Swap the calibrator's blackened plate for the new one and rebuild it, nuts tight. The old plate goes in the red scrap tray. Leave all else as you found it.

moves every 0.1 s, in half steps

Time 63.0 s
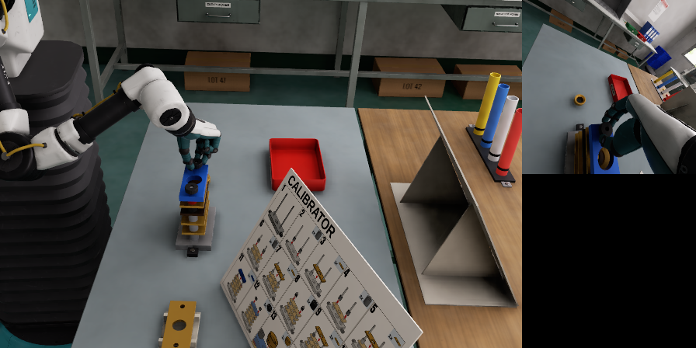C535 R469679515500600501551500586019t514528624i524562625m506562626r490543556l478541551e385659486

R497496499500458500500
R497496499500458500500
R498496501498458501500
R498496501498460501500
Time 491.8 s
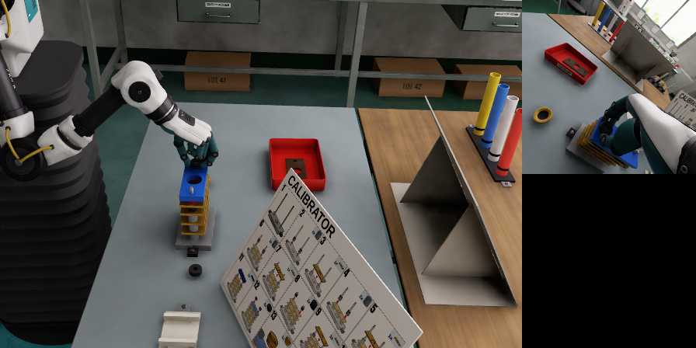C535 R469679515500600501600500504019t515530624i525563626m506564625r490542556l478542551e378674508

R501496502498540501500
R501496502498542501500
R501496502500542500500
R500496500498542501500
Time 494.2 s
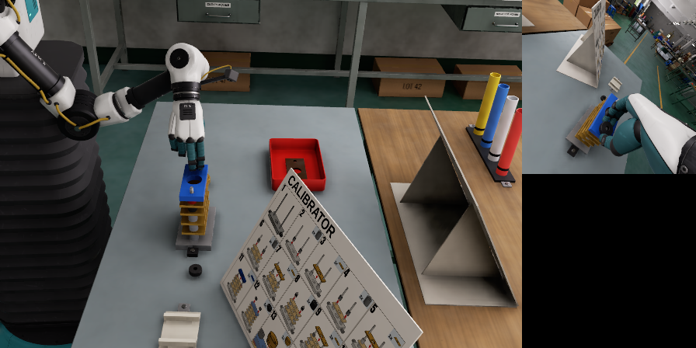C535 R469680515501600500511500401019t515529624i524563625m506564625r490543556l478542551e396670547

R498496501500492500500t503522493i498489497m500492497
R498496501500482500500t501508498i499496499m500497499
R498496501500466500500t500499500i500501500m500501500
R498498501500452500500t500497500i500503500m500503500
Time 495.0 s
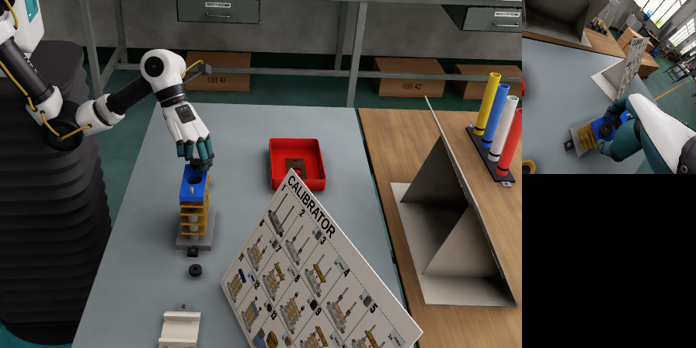C535 R469680515500600500567500426043t515517624i524575626m506575625r490541560l478541553e387675542

R496496502500428500500t500499500i500501500r500499503l500499505
R499496503500426500500r500500502l500499502
R499496503500428500500t500502500l500500502
R499498503500426500500r500500502
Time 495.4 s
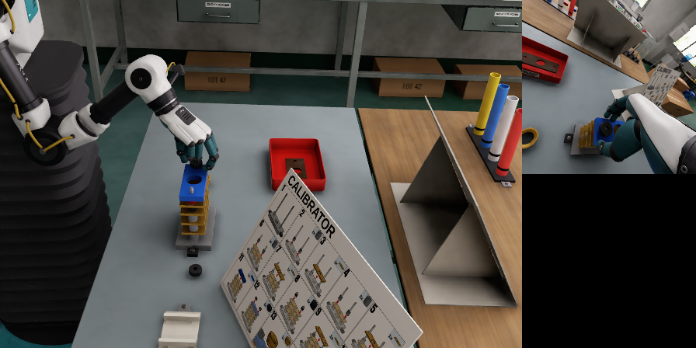C535 R469679515500600500594500466042t515518624i524575625m506575625r490541563l478539558e382677529

R498496501502426499500r500500502
R498498501502426499500r500500502l500500501
R498496501502428499500r500500502l500500501
R499496503502428499500
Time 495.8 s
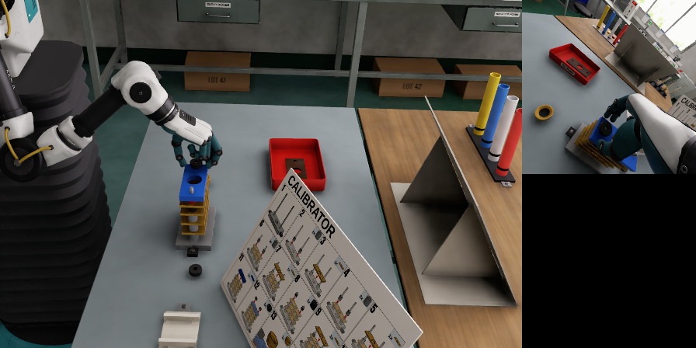C535 R469679515500600500599500516041t515519624i524575625m506575625r490541565l478539559e378673507

R499496503503428501500
R499498503501428502500
R500498500500426500500
R500498500502426499500
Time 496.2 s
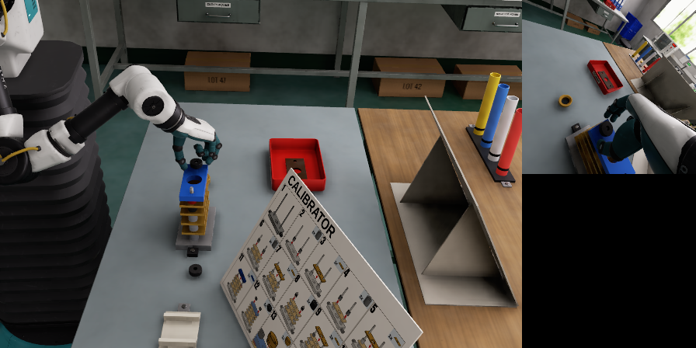C535 R469680515500600499579500561041t515519624i524575625m506575625r490541565l478540559e379664490

R500496500503426501500
R501496502503428501500
R501496502500428500500
R501496502500428500500
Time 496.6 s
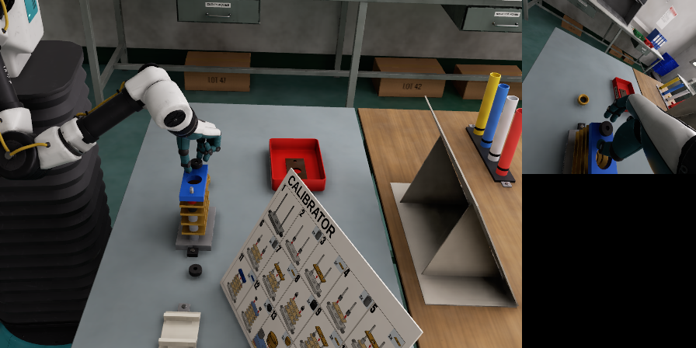C535 R469679515500600500541500591041t515519624i524575625m506575625r490541565l478540559e386659486

R501496502500434500500
R501496502500442500500
R499498503500458500500
R496496502500472500500
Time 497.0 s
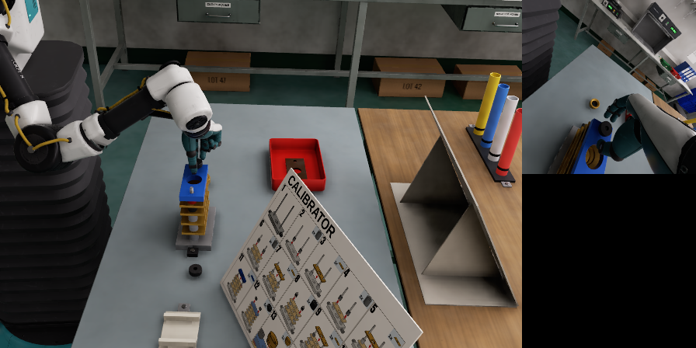C535 R469679515500600500506500600041t515519624i524575625m506575625r490541565l478540559e396657492

R496496502
hold
R499496503500500500500
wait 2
Rt500504500i500495500m500496500
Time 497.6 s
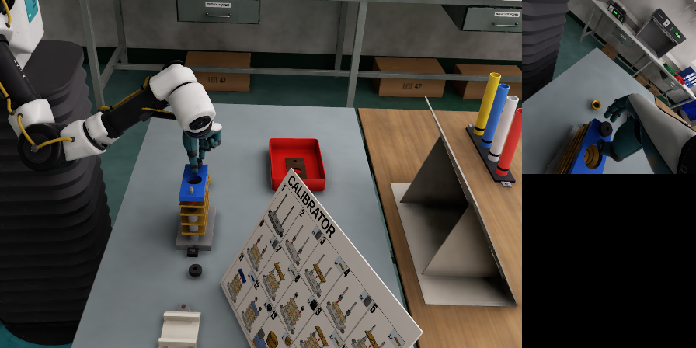C535 R469679515500600500503500600041t515519624i524575625m506575625r490541565l478540559e397657493

hold
R498498501t500504500i500495500m500496500
Rt500504500i500494500m500496500
Ri500495500m500496501
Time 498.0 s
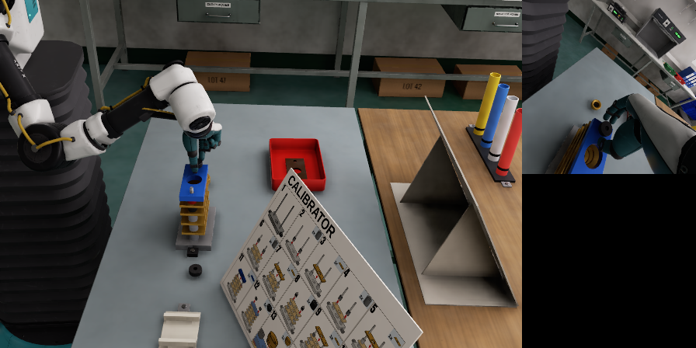C535 R469680515500600500503500600031t515523624i524569626m506570625r490541565l478540559e397657493

Rt500504500i500494500m500496501
Rt500504500i500494500m500495500
Rt500504500i500499500m500494500
R498496501t500504500m500494500
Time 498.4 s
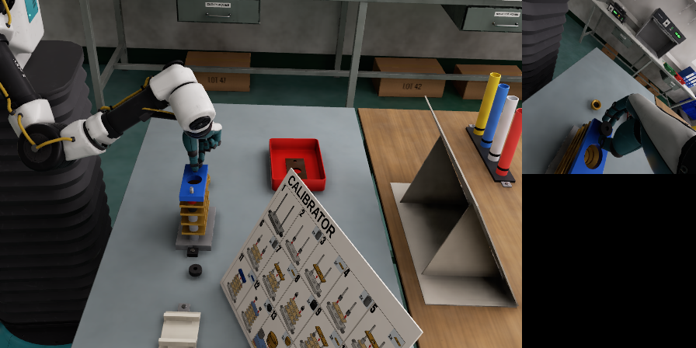C535 R469679515500600500503500600023t515527624i524565626m506564626r490541565l478540559e397657493

Rt500501500i499496499m500499500
Rt501511497i499490497m500495497r500500499l501500499
Rt501519494i498486496m500491495r500500497l501500497
Rt502521493i498486496m500490495
Rt502521493m499490496r500500497
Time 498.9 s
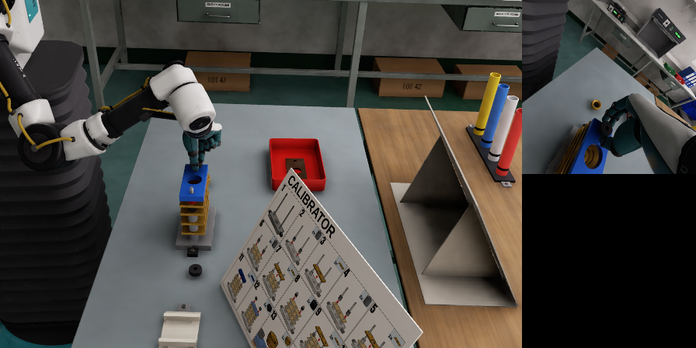C535 R469680515500600500503500600020t515529624i524564626m507563625r490541563l479540557e397657493

R498496501500502500500t502522493i498486496r500500497l500500498
R498496501500508500500i497486495m499489495l500500498
R498496501500516500500t503522492r500500497l500500498
R499496503500524500500t503523492i497485495l500501498
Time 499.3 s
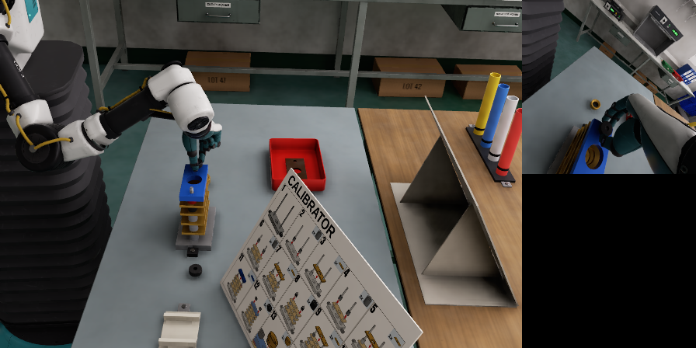C535 R469680515500600501508499600019t515529624i524563626m506563625r490541560l479540555e396657492

R499496503500532500500t504526490i497484494m500488494r500501497l500501498
R497496504499538498500l500501498
R496496502499540498500m500488495l500501498
R496496502500542500500r499501499
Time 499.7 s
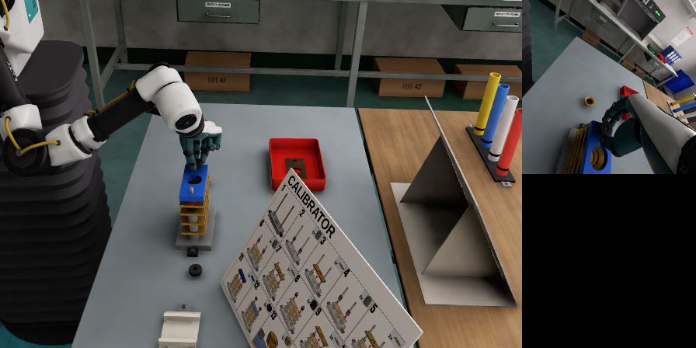C535 R469680515500600500531500595019t515529624i524563626m506563625r491541557l479541552e390658488

R499496503500542500500
R499496503500542500500
R497496504500542500500r500501499
R496496502500542500500
